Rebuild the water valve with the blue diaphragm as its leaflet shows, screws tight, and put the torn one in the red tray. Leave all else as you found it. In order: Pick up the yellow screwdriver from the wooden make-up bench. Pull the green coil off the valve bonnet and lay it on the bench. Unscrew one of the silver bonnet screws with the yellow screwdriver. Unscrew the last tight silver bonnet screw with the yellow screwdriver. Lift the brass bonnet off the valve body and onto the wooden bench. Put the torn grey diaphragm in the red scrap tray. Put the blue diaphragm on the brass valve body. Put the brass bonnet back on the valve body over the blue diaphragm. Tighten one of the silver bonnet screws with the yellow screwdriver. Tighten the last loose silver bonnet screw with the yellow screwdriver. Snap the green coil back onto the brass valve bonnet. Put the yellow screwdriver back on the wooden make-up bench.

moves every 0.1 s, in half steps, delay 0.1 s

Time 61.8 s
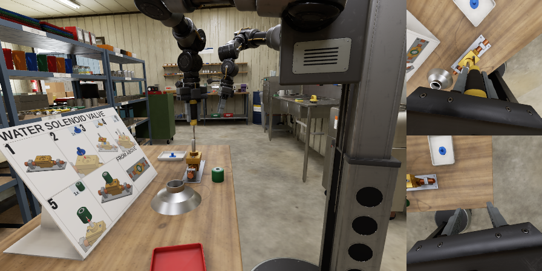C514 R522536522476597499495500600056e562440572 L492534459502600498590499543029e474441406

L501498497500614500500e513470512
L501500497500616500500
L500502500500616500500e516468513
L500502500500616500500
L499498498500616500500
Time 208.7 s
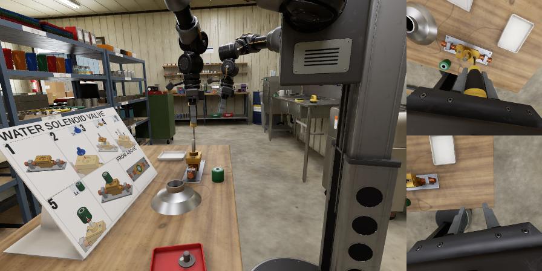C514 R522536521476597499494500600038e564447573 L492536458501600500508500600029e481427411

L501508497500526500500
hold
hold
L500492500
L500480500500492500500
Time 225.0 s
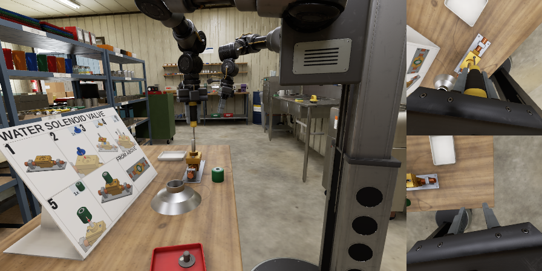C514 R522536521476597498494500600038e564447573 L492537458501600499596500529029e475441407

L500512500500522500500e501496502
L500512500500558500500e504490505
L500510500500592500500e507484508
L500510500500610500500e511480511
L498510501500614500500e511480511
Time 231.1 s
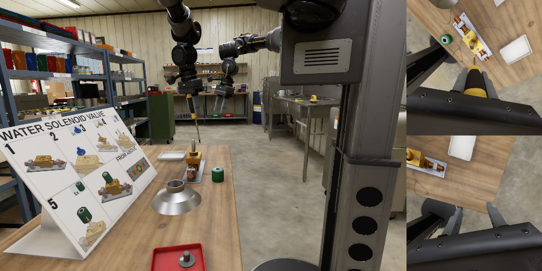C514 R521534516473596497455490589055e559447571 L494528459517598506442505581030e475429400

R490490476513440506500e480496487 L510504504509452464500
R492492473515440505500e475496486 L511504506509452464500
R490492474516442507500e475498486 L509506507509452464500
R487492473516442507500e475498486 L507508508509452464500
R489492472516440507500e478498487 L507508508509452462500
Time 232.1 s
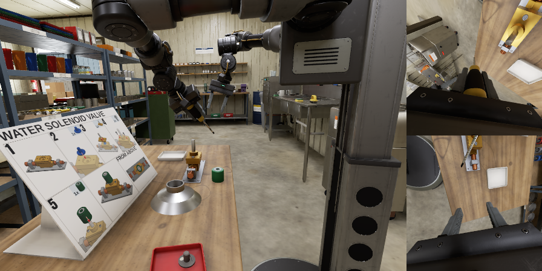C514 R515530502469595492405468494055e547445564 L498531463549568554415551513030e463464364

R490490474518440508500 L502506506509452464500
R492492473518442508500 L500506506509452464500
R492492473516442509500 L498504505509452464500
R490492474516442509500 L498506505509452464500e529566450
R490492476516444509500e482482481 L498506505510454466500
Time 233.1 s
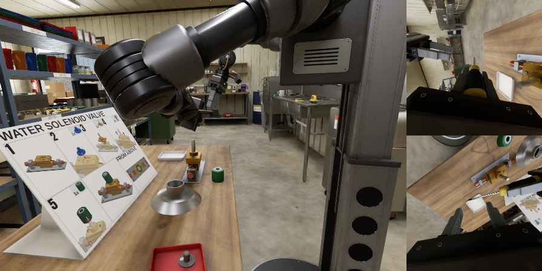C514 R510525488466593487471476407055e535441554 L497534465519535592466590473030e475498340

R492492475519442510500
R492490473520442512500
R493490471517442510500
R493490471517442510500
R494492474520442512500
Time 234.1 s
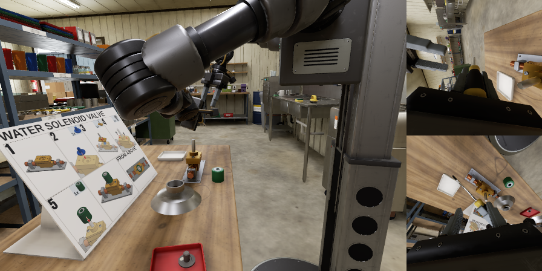C514 R505521474465592481571513431055e526439545 L497534465519535592466590473030e475498340

R492492475518446512500
R494494481513458510500
R497496488509474505500
R500498496503488503500
R499500498500496500500
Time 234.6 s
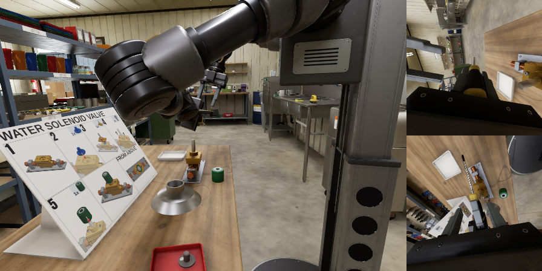C514 R503519468465592480591527469055e523439540 L497534465519535592466590473030e475498340

R500500500
R500500500500500500500
hold
hold
hold
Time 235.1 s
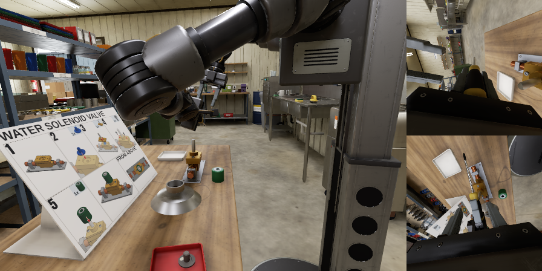C514 R503519468466592479592528471055e523440540 L497534465519535592466590473030e475498340

R496514500500502500500
R490532497
R484548493e487538490
R482552492500502500500e489544494
R482552492
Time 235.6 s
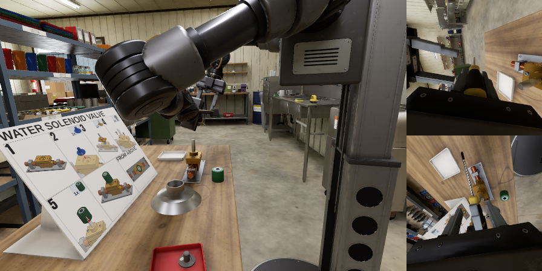C514 R501527467466592480591528470055e522445539 L497534465519535592466590473030e475498340

R481552490
R486540491
R490526496
R495514498
hold
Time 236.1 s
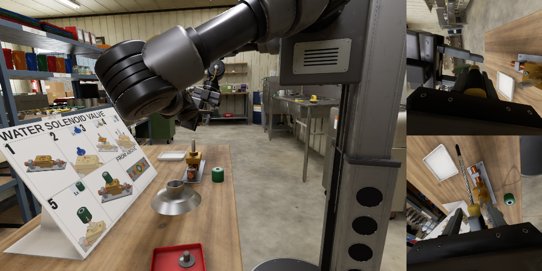C514 R497537465466592480591527469055e520456538 L497534465519535592466590473030e475498340

hold
hold
hold
R500498500500500500460
R500500500500500500460
R502500499500500500460
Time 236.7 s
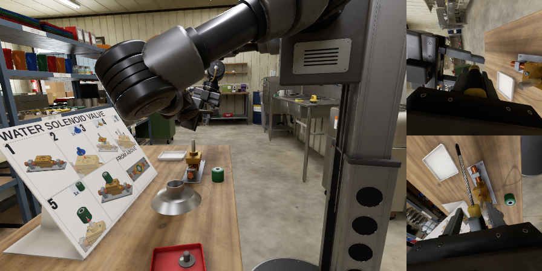C514 R496537465465592480591528469045e520457538 L497534465519535592466590473030e475498340

R502500499500500500462
hold
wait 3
L500500500500500500538
hold
hold
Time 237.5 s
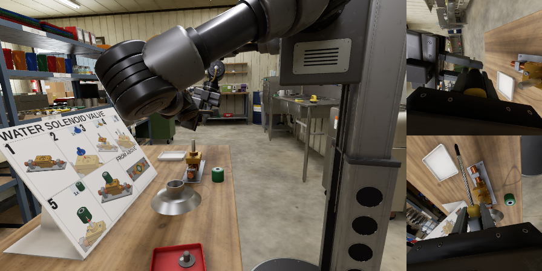C514 R497537465465592480591528469027e519457538 L497534465519535592466590473035e475498340

hold
hold
hold
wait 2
L496492480
L494482457
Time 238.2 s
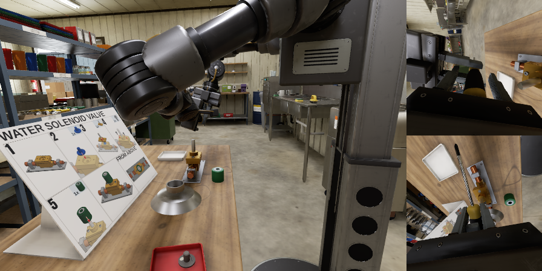C514 R497537465465592480591528469027e519457538 L497534465519535592466590473068e475498340

L487472430
L486466415
R500498500 L487474419497496499500
R501498504 L492490436493490494500e517468440
R507500519 L497510460485476484500
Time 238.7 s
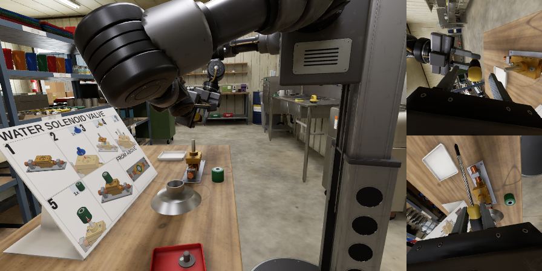C514 R497537465465592480591528469027e519457538 L494528448518535592467590472068e478490322

R517500536 L503528480478462477500
R530498559 L510540487473456474500
R542498578 L515542490472454472500
R544500590 L515542490473454474500
R543500593e594500590 L515544490473454474500
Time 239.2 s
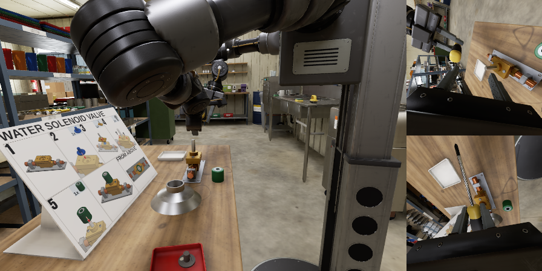C514 R502537477465592480591528469027e529458550 L495535441497552586499586448068e480491320

R542502591 L516544487472454472500
R541502587 L518544484472456472500
R535502577 L516542485473458476500e438434626
R527500562 L515538488476462477500e440404653
R521500548 L514534486477464479500e452390676
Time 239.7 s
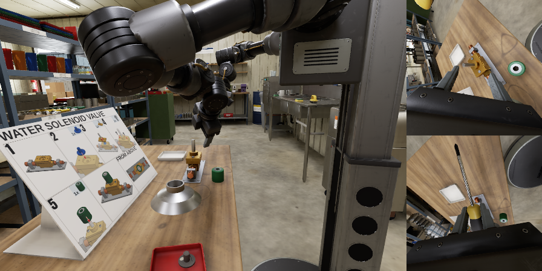C514 R513538500465592480591528469027e556459570 L500547437481573565542566438068e470486341

R514500531 L512534482475464480500e475394691
R512500519 L512534482474462478500e498404686
R508500510 L514538481473458476500e518426665
R503498503 L515540479471456475500e529448633
L519542477468454474500
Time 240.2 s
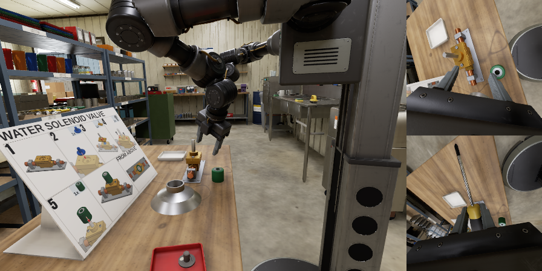C514 R517538508465592480591528469027e568460575 L504556434479588542574543447068e465463384

L522540480467454472500
L523540482469454471500
L523540482472454472500
L522534485476462477500
L519526488482470481500
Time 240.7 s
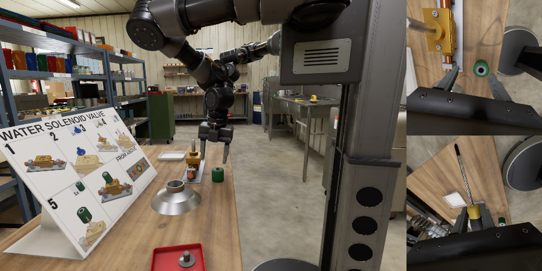C514 R517538508465592480591528469027e568460575 L509567429492599509597510478068e470462399

L510514494489482489500
hold
hold
hold
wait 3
L503516501
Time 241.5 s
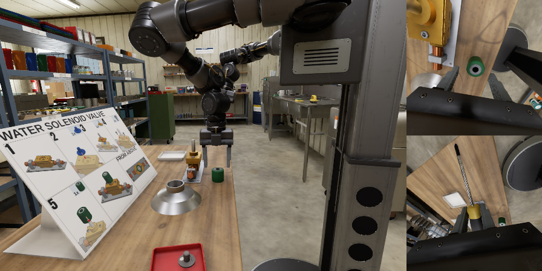C514 R517538508465592480591528469027e568460575 L512570427500600500600500491068e470465400

L503532503e502538495
L504546505e504560488
L504552505
L503544501
L502528499
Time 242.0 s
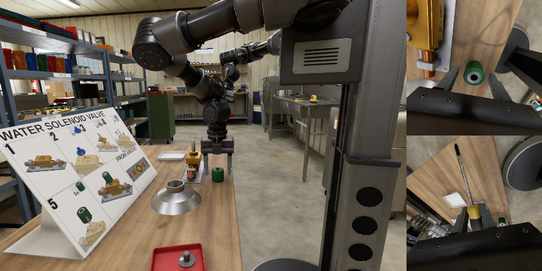C514 R517538508465592480591528469027e568460575 L513579428500600500600500491068e471475398

L501514497
hold
L500500500503500501500
hold
hold
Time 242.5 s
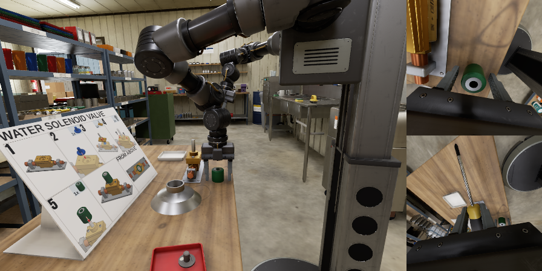C514 R517538508465592480591528469027e568460575 L513583428500600500600500491068e472479398

L500500500500500500460
L500500500500500500460
L500498500500500500460
L500498500500500500460
L500498500500500500490
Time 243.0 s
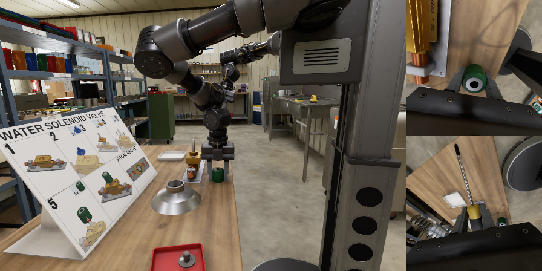C514 R517538508465592480591528469027e568460575 L513583428499600501600501491044e472479398

L500500500500500500490
L500500500500500500490
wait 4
L502480499
L502456499
L503428497
L503408497e491418510
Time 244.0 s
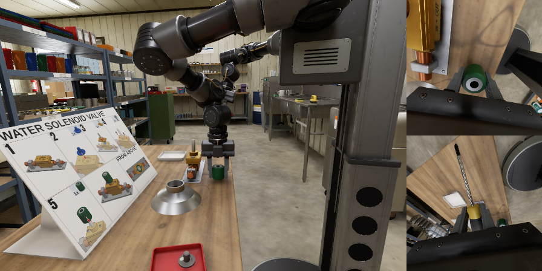C514 R517538508465592480591528469027e568460575 L513579428500600501600501491044e471476398

L500400500
L495402509
L476414527
L458434545
L442458560
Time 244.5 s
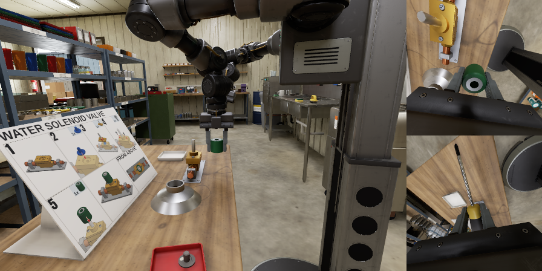C514 R517538508465592480591528469027e568460575 L511554430499600501600501491044e470454399

L435478569e504472505
L434488567e507484512
L443492557e509490518
L457494543
L472496526
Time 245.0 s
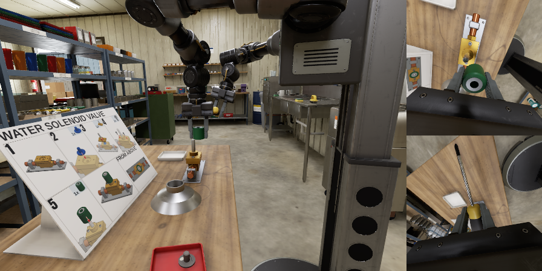C514 R517538508465592480591528469027e568460575 L495548447500600500600500491044e471446401

L485498512
hold
hold
hold
hold
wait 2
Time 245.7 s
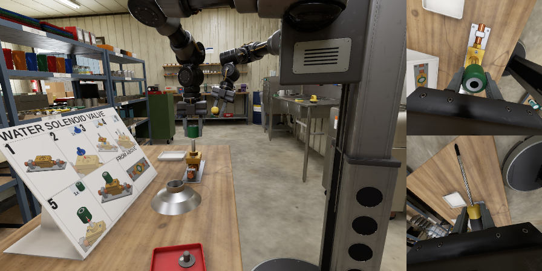C514 R517538508465592480591528469027e568460575 L491548450500600501600501491044e471446402

L498508501
L496516501
L498520501
L500522500
L500532500
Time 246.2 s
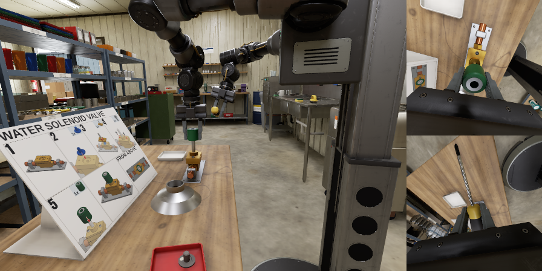C514 R517538508465592480591528469027e568460575 L491551451500600501600500491044e471449402

L499542498
L499544498
L499538498
L499530498
L499522498
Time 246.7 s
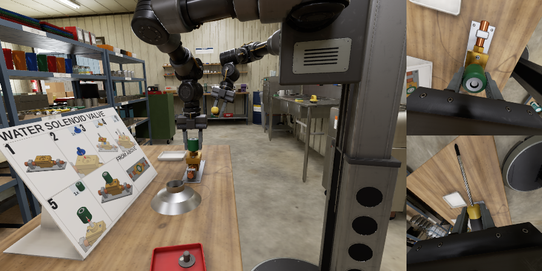C514 R517538508465592480591528469027e568460575 L491562451500600501600500491044e472457404

L499510498
hold
hold
L499502498
L499498498
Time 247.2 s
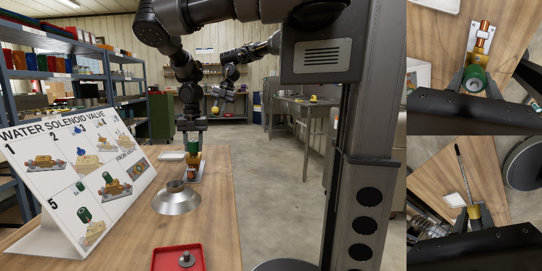C514 R517538508465592480591528469027e568460575 L491563451500600501600500491044e472459404

L499496498
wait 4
L499496498500500500524
hold
hold
hold
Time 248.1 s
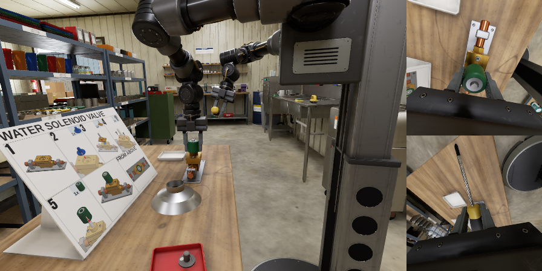C514 R517538508465592480591528469027e568460575 L491563451500600501600500491046e472459404

hold
hold
L500500500
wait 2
Re499500498 L501480497e501478502
L501454497
